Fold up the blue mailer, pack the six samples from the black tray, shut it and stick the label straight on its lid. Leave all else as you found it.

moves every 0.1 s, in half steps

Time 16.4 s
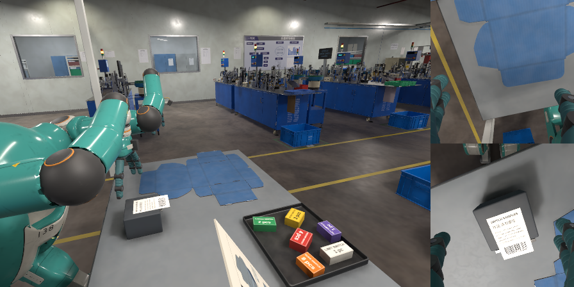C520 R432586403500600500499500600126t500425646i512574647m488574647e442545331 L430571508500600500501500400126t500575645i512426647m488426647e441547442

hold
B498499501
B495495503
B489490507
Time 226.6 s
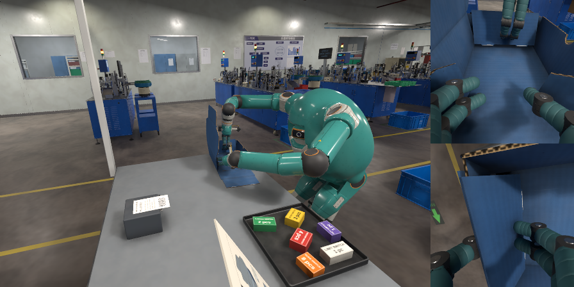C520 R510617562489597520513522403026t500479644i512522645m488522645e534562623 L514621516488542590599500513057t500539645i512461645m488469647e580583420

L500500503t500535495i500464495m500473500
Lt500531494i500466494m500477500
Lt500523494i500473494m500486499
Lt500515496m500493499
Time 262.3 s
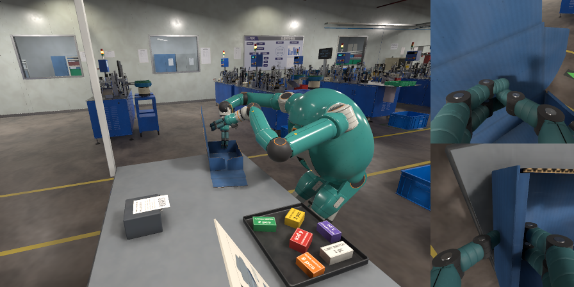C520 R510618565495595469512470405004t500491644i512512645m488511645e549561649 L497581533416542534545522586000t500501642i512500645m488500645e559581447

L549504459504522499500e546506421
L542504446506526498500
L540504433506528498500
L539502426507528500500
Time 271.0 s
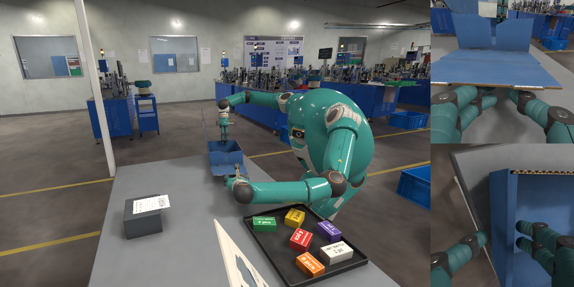C520 R510612568497590457511457410033t500474646i512525646m488525646e554558654 L519621468495527596600500506012t500515645i512486646m488486647e597601417

R498438497t500501499
R499456488503502500500t500505499i500498500m500497500
R499476476504502502500t500504500i500497500
R499492456504502502500t500504500i500496500m500495500 Li500500501
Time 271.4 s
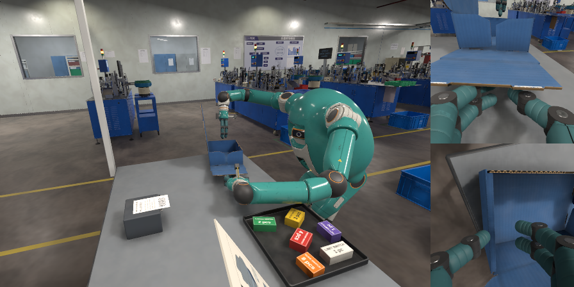C520 R509602565496591458510459410029t500477645i512523646m488523646e552555652 L519621468495527596600500506013t500515645i512485646m488486647e597601417

R500498440504504502500i500498500m500498500
R501502437504504502500t500511497i500492498m500492498e461502454 L500500500
R502506439t500505500i500496500m500496500
R501514442i500496501m500496501
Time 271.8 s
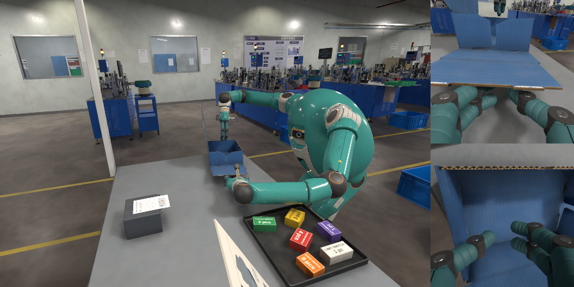C520 R509602552494592461509461408015t500485644i512517645m488517645e544556643 L519621468495527596600500506013t500515645i512485647m488486647e597602417

R502524446501500502500t500501501i500498501m500498501 Li500501500
R504534452t500503501i500496501m500496501
R503536458t500504500i500495500m500495500
R503542470t500504500i500495500m500495500
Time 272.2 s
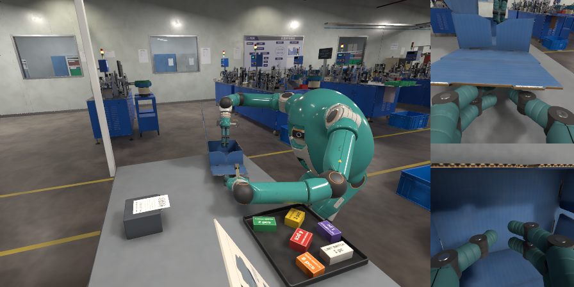C520 R510609542493592461509462408010t500487645i512514647m488514647e539561634 L519621468495527596600500506012t500515645i512486647m488486647e597601417

R503546480t500505500i500494500m500494500
R502542489t500504500i500494500m500494500
R501532494t500504500i500494500m500494500
R502518499t500503500i500497499m500497499 Li500500499
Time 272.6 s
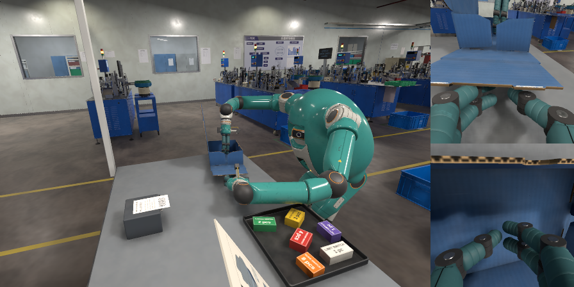C520 R510617539494592461509462408000t500491645i512508647m488507647e538565632 L519621468495527596600500506012t500515645i512486647m488486647e597601417

Rt500507497i500494497m500494497
Rt500515492i500488494m500488494
Rt500522487i500483491m500482491
Rt500520488i500484492
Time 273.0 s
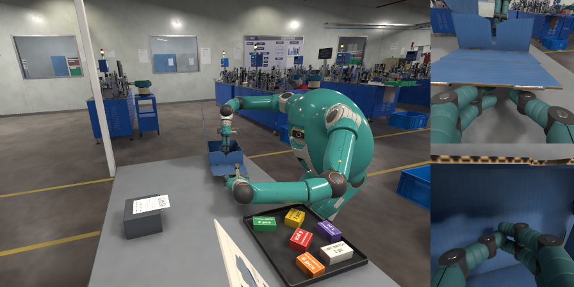C520 R511618539493592461509462408000t500498643i512502644m488502645e538566632 L519621468495527596600500506012t500515645i512486646m488486647e597601417

hold
R500502500m500485492 Li500499501
R500506500t500518489
R500508500
R499508498
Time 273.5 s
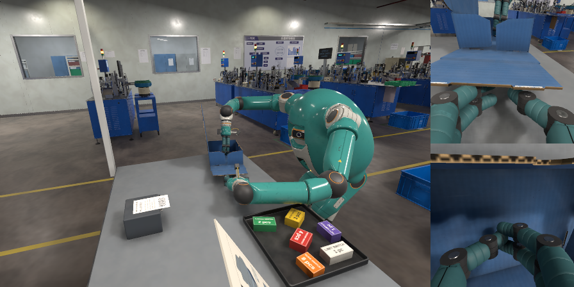C520 R510619539493592461509462408000t500498643i512502644m488502645e538566632 L519621468495527596600500506013t500515645i512485647m488486647e597601417

R499510498i500485492
R500510500 Li500501500
R501510502
R500510500
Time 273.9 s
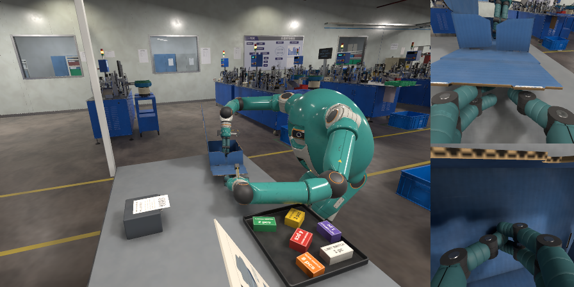C520 R510621538493592461509462408000t500498643i512502644m488502645e538567632 L519621468494527596600500506012t500515645i512486647m488486647e597601417

R500510500
R500508500
R500510500
R500510500
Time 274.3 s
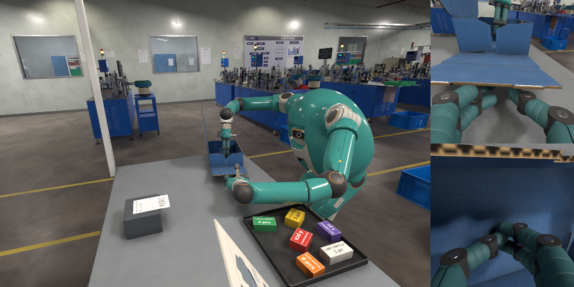C520 R510623538493592461509462408000t500498643i512502644m488502645e538568632 L519621468495527596600500506012t500515645i512486647m488486647e597601417

R500510500 Li500500499
R500510500
R500512500
R500512500
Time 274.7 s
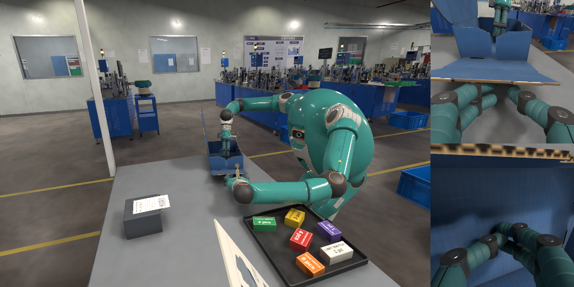C520 R510625538493592461509462408000t500498643i512502644m488502645e538569632 L519621468495527596600500506012t500515645i512486646m488486647e597601417

R500512500
R500514500
R500518500i500486493
R500522503e502502499 Li500500501
R500524503
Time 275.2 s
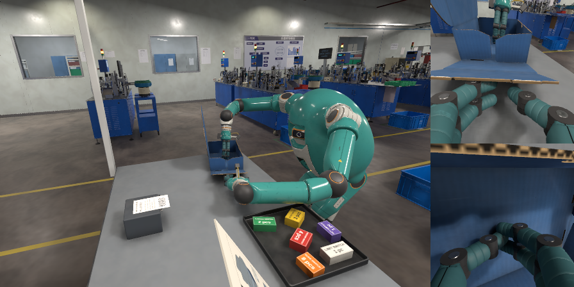C520 R510625538493591460509461408000t500499642i512501643m488502645e538569632 L519621468494527596600500506013t500515645i512486646m488486647e597601417

hold
R498502501500500500500 L497500500i500501500
R498500501502500499500 L497498500
hold
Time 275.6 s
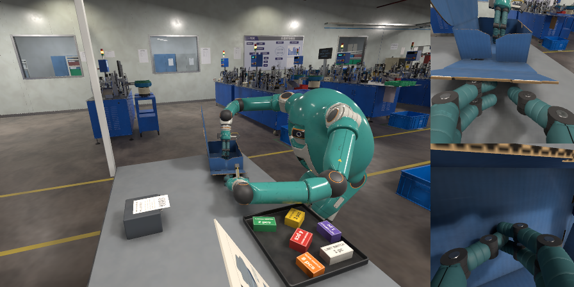C520 R510625538494592460509461408000t500499642i512502644m488502645e538569632 L519621468495527596600500506012t500515645i512486647m488486647e596601417

hold
Li500501499
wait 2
R501506502
R503512500
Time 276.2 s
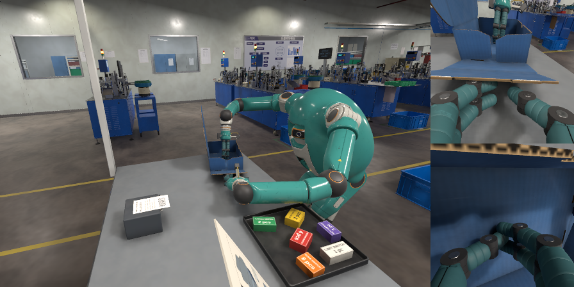C520 R510625538494592460509461408000t500499642i512502644m488502645e538569632 L519621468495527596600500506012t500515645i512486646m488486647e597601417

R503516500
R503520500
hold
R502520503 Li500501500
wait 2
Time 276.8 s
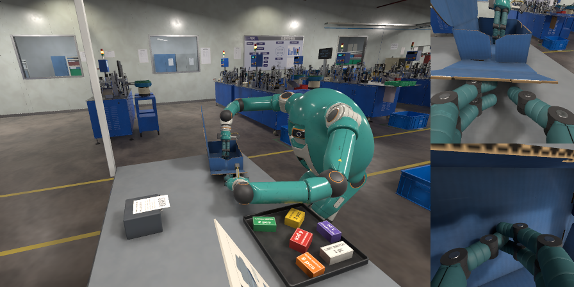C520 R510625538494591460509460409000t500499642i512501643m488502645e538569632 L519621468494527596600500506012t500515645i512486647m488486647e597601417

L497496502501502504500
L496492505501502512500
L496488508502504519500
L496486508501506522500
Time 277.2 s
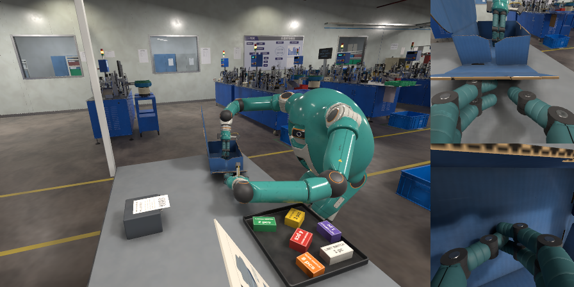C520 R510625538494591460509460409000t500499642i512501643m488502645e538569632 L519619469494526596600508504012t500515645i512486647m488486647e597601417

L494486509502506523500i500500499
L494486509504506525500t500501500i500499500m500499500
L496488511504506525500
L496488511502506526500t500502500i500497501m500498500
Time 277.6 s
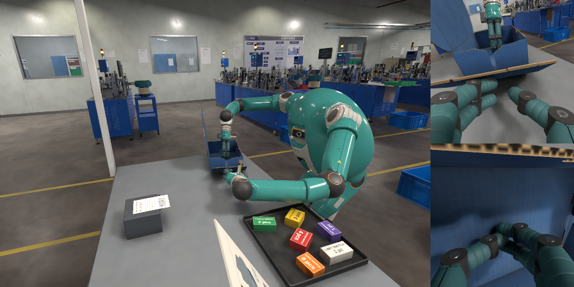C520 R510625538494591460509460409000t500499642i512501643m488502645e538569632 L518617471494524597597523500013t500516645i512486646m488486647e596603419

L496490511502506526500
L496490511504506525500t500502500i500495500m500497500
L496492511504506525500
L496492511504506525500t500502500i500495500m500497500
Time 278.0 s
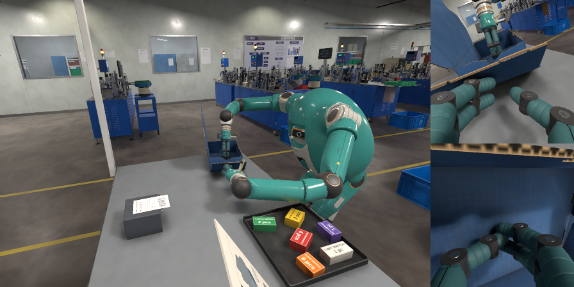C520 R510625538494591460509460409000t500499642i512501643m488502645e538569632 L517614473494520598590544496018t500518645i512483646m488483647e595605420

L494492509504504525500i500495501
L493492510502504526500t500503500i500495501m500498500
L494494512502504526500t500502500i500495501
L495494514504504525500t500503500i500494501m500497500
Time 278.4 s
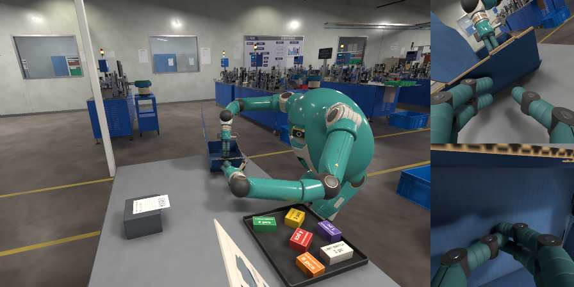C520 R510625538494591460509460409000t500499642i512501643m488502645e538569632 L516612475494517598579560494023t500521645i512480646m488481647e594607422

L497494512504504525500i500494501e496504505
L497494512502504526500t500504500i500493500m500496500
L495494514502504526500i500494500
L495494514504504525500t500504500i500493500m500496500
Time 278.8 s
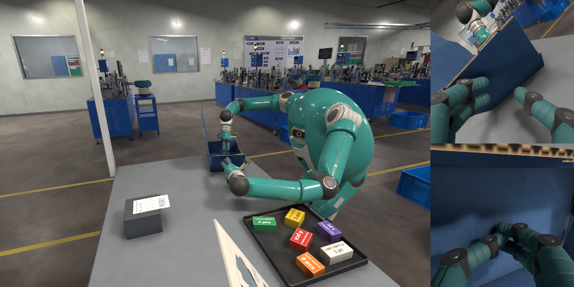C520 R510625538494591460509460409000t500499642i512501643m488502645e538569632 L516611478494514599566575494031t500524646i512475646m488477647e594608424

L495494514504504525500t500503500i500494500
L496496515504502525500t500504500i500493500m500496500
L495496516502502526500
L495496516501504524500t500504500i500493501m500496500
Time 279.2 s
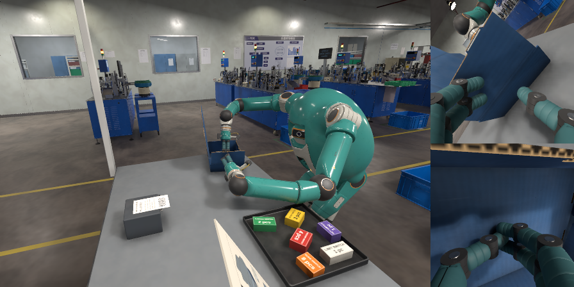C520 R510625538494591460509460409000t500499642i512501643m488502645e538569632 L515610481494510599551586494040t500528646i512469646m488473647e593610427

L495494516504504525500
L495496516502502523500i500496501
L496498511501500514500i500498500
L498500504i500499500
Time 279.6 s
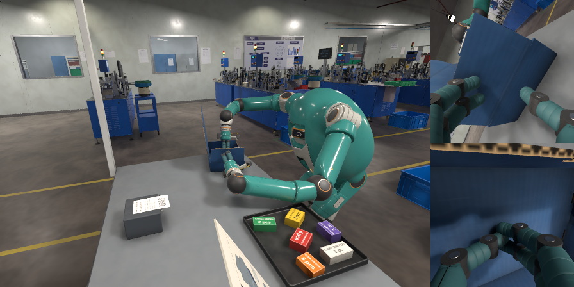C520 R510625538494591460509460409000t500499642i512501643m488502645e538569632 L514608484494508599536593495046t500531646i512466647m488471647e592612429

Li500501500
Li500502500
L500502503501500502500t500502500i500501500m500498500
L500500510501502512500
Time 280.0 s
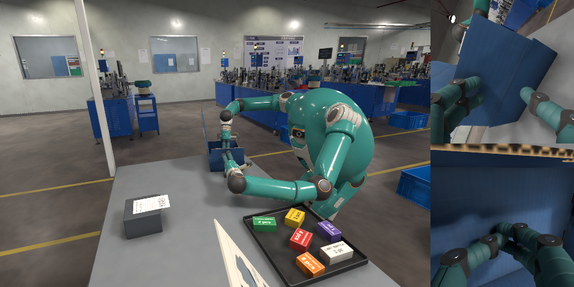C520 R510625538494591460509460409000t500499642i512501643m488502645e538569632 L514608485494507600535594495046t500532646i512467647m488470647e592612429

L499496518503502520500t500504500i500498500m500496500
L500494523502502523500
L501494524502502526500t500504500i500496500m500496500
L498494524501502524500
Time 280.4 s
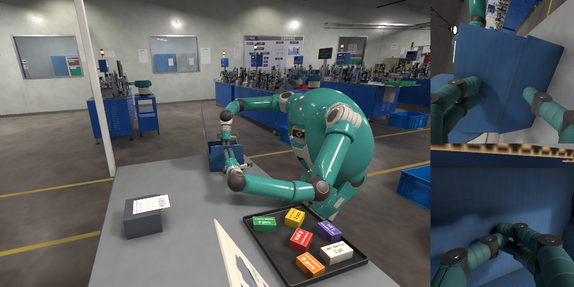C520 R510625538494591460509460409000t500499642i512501643m488502645e538569632 L515607489494505600517599496053t500535646i512465647m488466647e592615432

L498494527500500523500t500503500i500495500m500496500
L495494531497500520500
L494494532495502514500t500503500m500495500e492496503
L494494529491502512500i500499500e490492500
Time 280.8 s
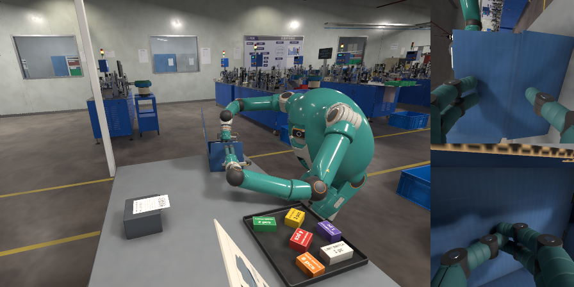C520 R510625538494591460509460409000t500499642i512501643m488502645e538569632 L514606496495507600504600494059t500538646i512461647m488463647e591616434

L495496524487500510500t500503500m500495499
L496498518482500503500m500496499
L497498512477500500500t500502500i500499500m500496499
L497498510474500499500m500498500
